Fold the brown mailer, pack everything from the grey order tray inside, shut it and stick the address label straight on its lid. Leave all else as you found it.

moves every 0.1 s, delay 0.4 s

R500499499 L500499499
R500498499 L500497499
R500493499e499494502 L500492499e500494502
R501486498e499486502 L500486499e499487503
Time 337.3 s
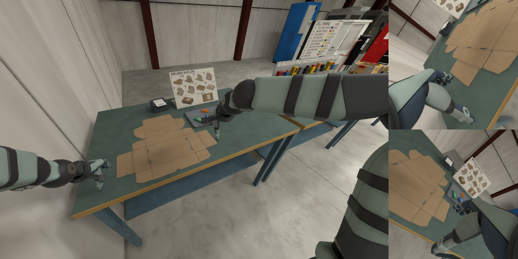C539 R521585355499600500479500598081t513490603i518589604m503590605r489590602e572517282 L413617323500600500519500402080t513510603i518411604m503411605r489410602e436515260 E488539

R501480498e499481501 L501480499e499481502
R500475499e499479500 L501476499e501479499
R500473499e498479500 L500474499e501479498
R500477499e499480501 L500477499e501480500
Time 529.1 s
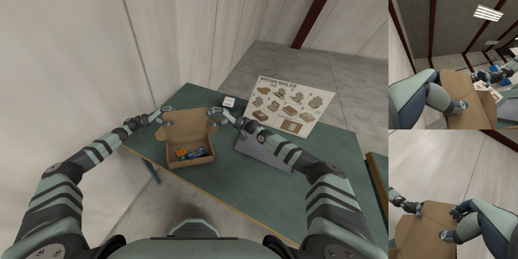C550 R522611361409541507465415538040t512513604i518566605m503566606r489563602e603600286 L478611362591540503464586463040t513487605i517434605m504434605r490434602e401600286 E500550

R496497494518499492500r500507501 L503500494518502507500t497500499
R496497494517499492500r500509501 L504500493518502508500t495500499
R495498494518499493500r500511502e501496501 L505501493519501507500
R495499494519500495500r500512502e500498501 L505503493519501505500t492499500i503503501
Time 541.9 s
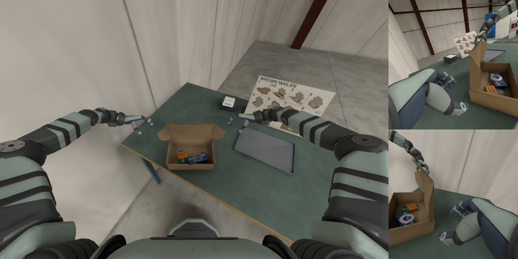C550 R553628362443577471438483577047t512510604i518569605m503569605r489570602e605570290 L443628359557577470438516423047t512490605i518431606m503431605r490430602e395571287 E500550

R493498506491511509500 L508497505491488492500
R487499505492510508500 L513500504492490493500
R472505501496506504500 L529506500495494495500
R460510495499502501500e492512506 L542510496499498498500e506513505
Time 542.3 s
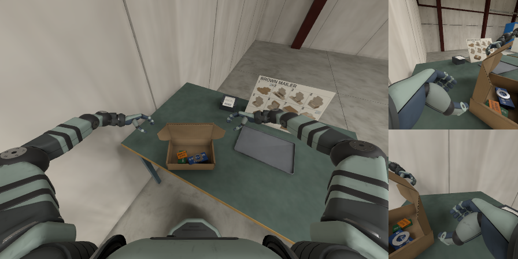C550 R551626366427563472457489589047t512510604i518569605m503569605r489570602e606576289 L445626362572563472456511411047t512490605i518431606m503431605r490430602e393577285 E500550

R468508486502501500500 L535508489502500500500e502511500
R484504479504500500500 L520504483504500501500
R490501476505500500500 L512501482505500500500
R488502476504500500500 L510501485504500500500
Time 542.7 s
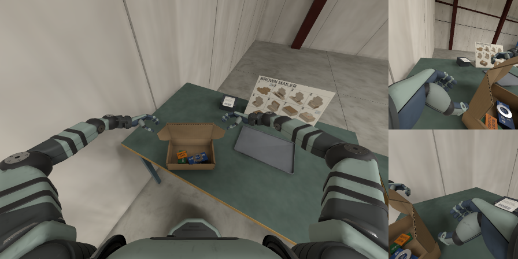C550 R541627368419554476468494595047t512510604i518569605m503569605r489570602e605580289 L455627364581553475468505406047t512490605i518431606m503431605r490430602e393581284 E500550

R484503480503500500500 L512501488503500500500
R482503484503500501500t501499500 L514502489503500500500
R482503487504500500500 L517503490504500500500
R484502489505500500500 L517503490506500500500t502500500
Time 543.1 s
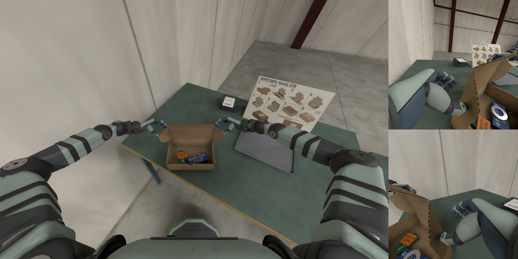C550 R533630360419555479469489594046t512510604i518569605m503569605r489570602e608582286 L463630358581555478468510406046t512490604i518431606m503431605r490430602e391584282 E500550

R489503487510499500500t502498500 L511504488510500500500
R495505485515500500500 L505505485515500500500
R498507484517500500500 L501507484518500500500t502500500
R499509485518500500500 L501509485518500500500
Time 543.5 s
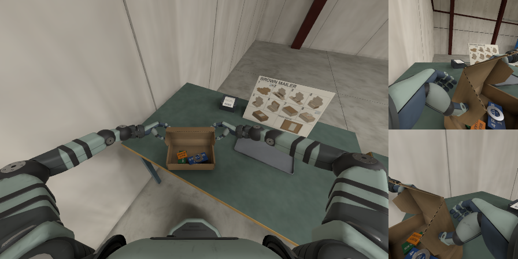C550 R526631354419556482469484594046t511510604i518569605m503569605r489570602e610583284 L470631354581556481468516407047t512491604i518431606m503431605r490430602e390585280 E500550

R500510486518500500500t502500501i500499500 L501510486517500500500
R499510486518500500500e502517492 L501510486517500500500
R500511487517500500500 L500511487518501500500i499502499
R500512488517499501500 L500512487518501500500
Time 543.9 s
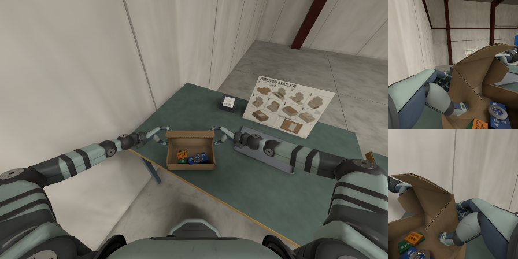C550 R524634349419559495468464588048t512509604i518570605m503569605r489570602e612586281 L471634349581559495468537413047t512490604i518430606m503431605r490430602e388588276 E500550

R500513488518499501500t502500500i500498500 L500513488518500500500
R503512489516500500500t501500500m500499500r500499500 L500513489516500500500
R518505495507500500500t501506499i500496500m500498499r500495500 L500508493510500500500
R532496499496501501500t501512499i500493500m500496500r500494500 Li500503501
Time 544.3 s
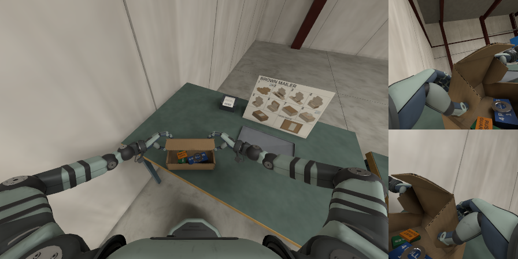C550 R524638345419558511468442575048t513509605i518570605m503569605r489570602e613592278 L471638344581558510467558426047t513490604i518430605m503431605r490430602e387593272 E500550

R527486495490504501500t501515498i500491499m500496499r500498500 L500500498
R513479487486507502500t499496500i500502500m500502500r500504500
R504475483485510502500 Lt501500501i500504500
R501474482485510502500
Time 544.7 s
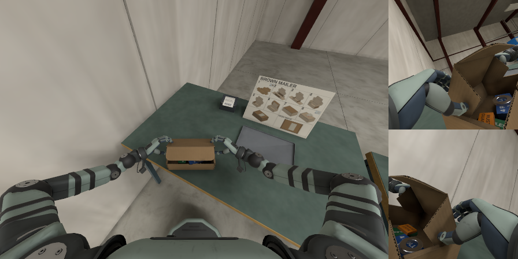C550 R530642342419555520468431565044t513511605i518568605m503568605r489567602e613597275 L471642342581555521468572438048t513491604i517429605m503430605r490430602e388598271 E500550

R500473482485510503500 Li501505500
R500473483484510503500i500501500 Lt501499500i501502500m500501500r500501500
R498474483484510502500 Lt501490499i500505500m500503500r500504500
R493478485486509500500 Lt501480497i499510499m500506499
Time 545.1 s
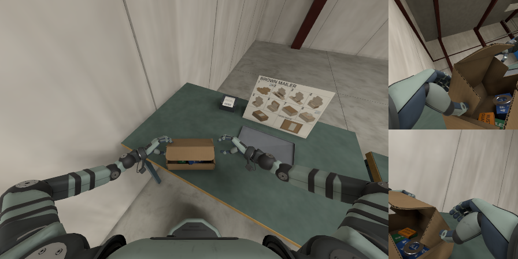C550 R535633337420557517479445581043t513512604i518567605m503568605r489569602e621588267 L471642342581555521468572438048t513491605i517429606m503430605r490430602e388598271 E500550

R474487491491507494500 Lt502475494i499514498m500508498
R455497496494505487500e481502546 Lt501486497i500510499m500505499
R446502499496504485500e469498564 Li500510499m500507499r500504500
R447503500497505486500e456488571 Lt500502501i500507499m500505500r500507500
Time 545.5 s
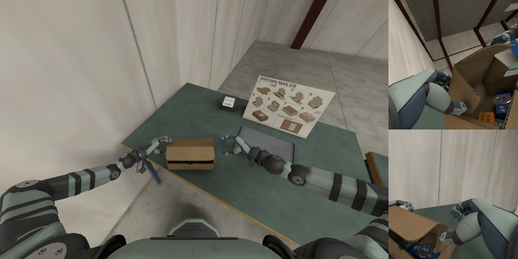C550 R534622330420558516494466594047t512510604i518569605m503569605r489570602e625581257 L471642342581555521468571438045t513488605i518429606m503431605r490432602e388598271 E500550

R451504499500504488500e448487565 Lt500505502i500505500r500507500
R459506498501503491500e447489552 Lm500503500
R476504497501501495500e466490531 Lt500504501i500501500m500501500
R493500498e488494510 Lt500504501r500501500
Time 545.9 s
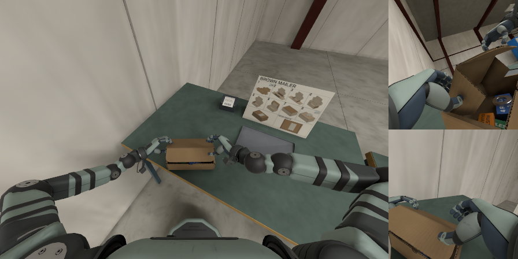C550 R515622328433572516497476597047t512510604i518569605m503569605r489570602e619580273 L471642342581555521468571438025t513473602i517435605m503436605r490436602e388598271 E500550

Re499499502
Lt501503500
Li500501500
Lt501502500
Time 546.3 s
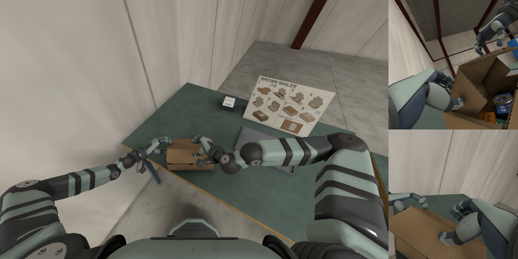C550 R501624328441579518497476597047t512510604i518569605m503569605r489570602e600575295 L471642342581554521468572438028t512478604i518436605m503438605r490441602e389598271 E500550

Li501500500
hold
R501499498 Lt501502500
Li499500500
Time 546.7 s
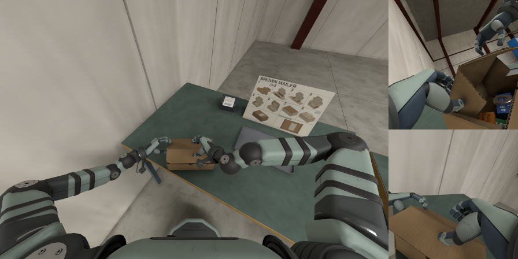C550 R501624328442579518497476597047t512510604i518569605m503569605r489570602e599574295 L471642342581555521468571438031t511481604i517436605m503437605r490441602e388598271 E500550

hold
hold
R499503498500501499500
R497508497500502498500
R496510497500502498500
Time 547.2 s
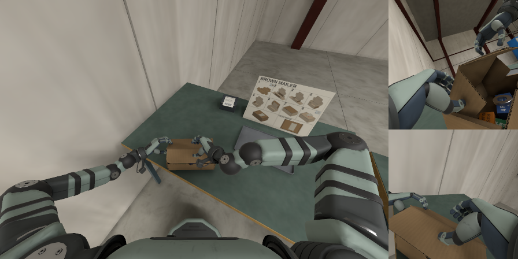C550 R501624328442579518497476597047t512510604i518569605m503569605r489570602e599574295 L471642342581555521468571438033t511483604i518435605m503437605r490441602e388598271 E500550

R496508497501501498500 L499500499
R499505497502501498500 L485499499500502501500
R501502498502501499500 L472499501501503502500m500501500
R500501498503501499500 L477497506503506507500t501503501m500498500r500494500
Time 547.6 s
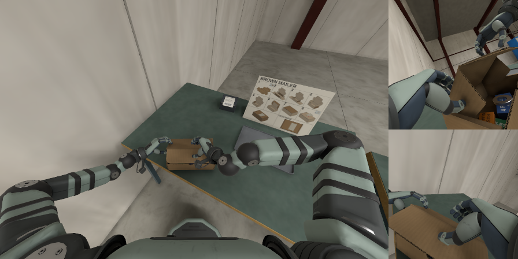C550 R500625327443580519498476597047t512510604i518569605m503569605r489570602e597574297 L471642342581555521468571438034t511483604i517435605m503437605r490441602e388598271 E500550

R500501498504500499500e504508498 L489496510504509512500t501506500i500496500m500493500r500490500
R500501499504500500500e505509497 L496496512505510514500t500507500r500490500
R501501499503500500500e504507498 L498496512505510515500t500505500
R501500498503500499500 L498496511505509515500
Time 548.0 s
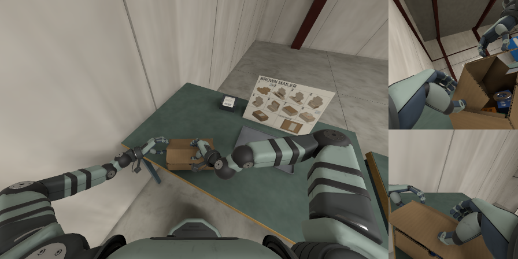C550 R499628327445581521499474597047t513510604i518569605m503569605r489570602e594576299 L464642342581556519465571439034t512483604i517435605m503438605r490441602e386596269 E500550

R500500498503500499500 L497496511506509515500
R499500498504500500500e497499500 L497496511505510514500
R500500499504500500500 L497496511505510514500
R501501499503501500500 L498496511505510515500
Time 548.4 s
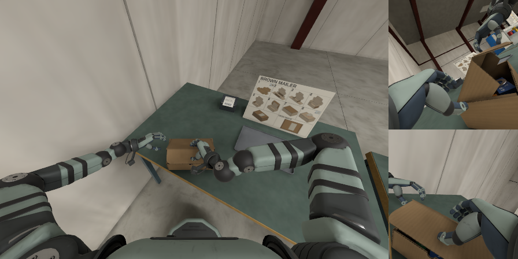C550 R499629327446580526499469595047t513509604i518569605m503569605r489570602e595579298 L461642347570570513444566451045t512490604i517432605m503431605r490431602e387590274 E500550

R501501499503501499500e485490509 L499496511505510515500
R500501499504500499500t498500500e477491512 L498496511505510515500
R500501499504500500500t498499500e470490515 L498497510505510515500
R501501499504500500500e466492514 L498497510505510515500
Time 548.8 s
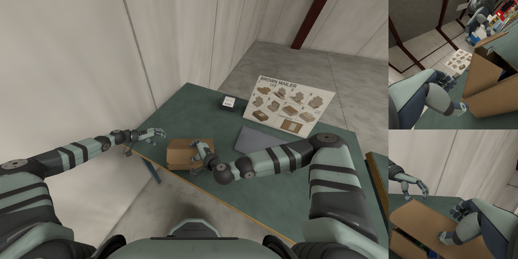C550 R499629327447579530499464593046t513510604i518569605m503569605r489570602e594578298 L459641352555583511424555466047t512491604i517431605m503431605r490430602e390582281 E500550

R501501499504500499500e466498513 L498497510506510515500
R499501498504500499500e481523506 L498497511506510515500e521486517
R499502497504500500500t498500500e501549496 L502498511505509514500
R499503496503500500500e516562485 L519503513503506509500
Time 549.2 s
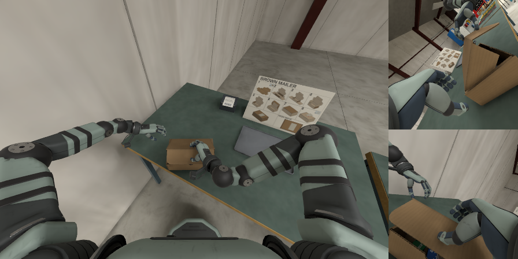C550 R499630326448578534499460592047t513510604i518569605m503569605r489570602e585574303 L457641357537592511409538482047t512491604i517431605m503431605r490430602e396574288 E500550

R501502498504501500500e523564476 L536509515501503504500
R502501500505501500500e516550477 L545514516
R502501500505501499500e508535482 L546516516501500501500
R500501499504500499500e504526484 L539518510
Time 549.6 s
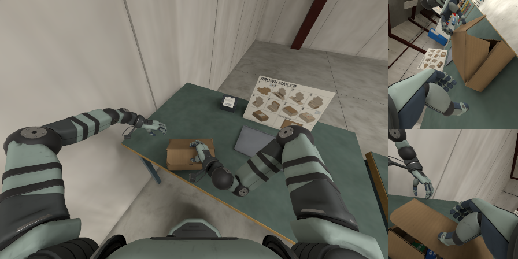C550 R499630326448577538499455589047t512509604i518569605m503569605r489570602e580590304 L456640363516598515401516500047t512491604i517431605m503431605r490430602e408567297 E500550

R499501498504500500500e503522486 L532520504
R499500498504500500500t497501500e501518488 L526521499
R499500498504501500500e500515491 L521521496
R499501498504501500500e500513491 L513515491
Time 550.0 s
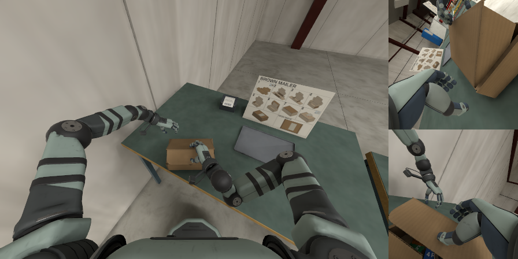C550 R499630327450576542499451587048t513509605i518569605m503569605r489570602e583605297 L472646369514598515401514501047t512491604i517431605m503431605r490430602e419572304 E500550

R499501498505500499500e501514489 L505507488
R499503499511501498500e500523482 L501502491
R499506501516502498500e499528477
R499509503516501499500e501521479
